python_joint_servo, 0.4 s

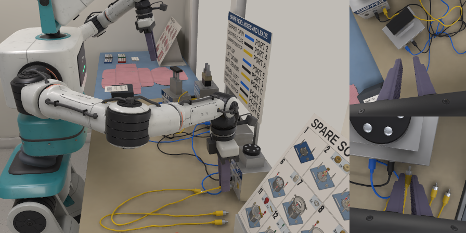R joints 93 47 -101 86 89 -77 39, 543 -289 887, 9 0 -100, -1 -100 0, 12. L joints 93 72 -60 113 99 -110 29, 405 349 1100, 18 -5 -98, -24 -97 0, 23. Torso joints 360. Base. Camera 270 -1067 1497, 14 89 -43, 99 -15 1
right.servo_j([1.616, 0.824, -1.764, 1.493, 1.559, -1.346, 0.678])
right.gripper.move(0.012)
left.servo_j([1.623, 1.256, -1.046, 1.970, 1.732, -1.921, 0.500])
left.gripper.move(0.023)
torso.move(0.360)
base.move(0.000, 0.000, 0.000)

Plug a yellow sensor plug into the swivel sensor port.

right.servo_j([1.598, 0.806, -1.767, 1.460, 1.555, -1.330, 0.666])
right.gripper.move(0.000)
left.servo_j([1.589, 1.268, -1.034, 1.986, 1.720, -1.902, 0.498])
torso.move(0.369)
